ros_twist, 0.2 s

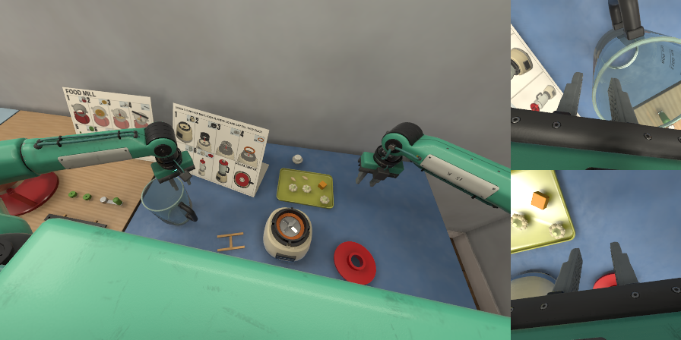R 563 -289 981, 0 0 -100, -4 -100 0, 36. L 421 331 990, -4 3 -100, -69 73 5, 33. Base. Head 12 54. Camera 126 15 1568, 57 12 -82, 20 -98 0

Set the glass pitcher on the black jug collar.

right_twist: {linear: {x: 0.000, y: 0.000, z: 0.000}, angular: {x: 0.00, y: 0.00, z: 0.00}}
right_gripper: {position: 0.036}
left_twist: {linear: {x: -0.003, y: 0.004, z: -0.098}, angular: {x: 0.00, y: 0.00, z: 0.00}}
left_gripper: {position: 0.033}
cmd_vel: {linear: {x: 0.000, y: 0.000}, angular: {z: 0.00}}
head: {pan: 0.00, tilt: 0.00}
